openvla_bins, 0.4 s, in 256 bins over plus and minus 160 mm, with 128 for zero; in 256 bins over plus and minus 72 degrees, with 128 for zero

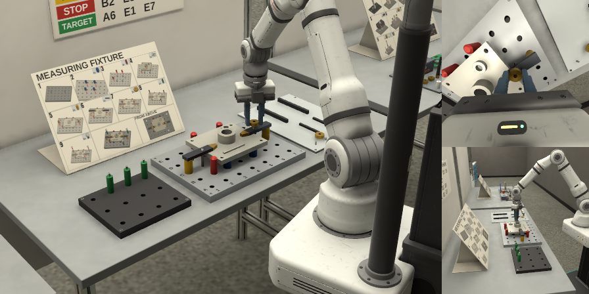R 98 -77 1908, 0 88 48, 99 -8 15, 28. Camera 949, 0 -88 -48

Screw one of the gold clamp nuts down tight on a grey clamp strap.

128 122 125 128 128 128 0
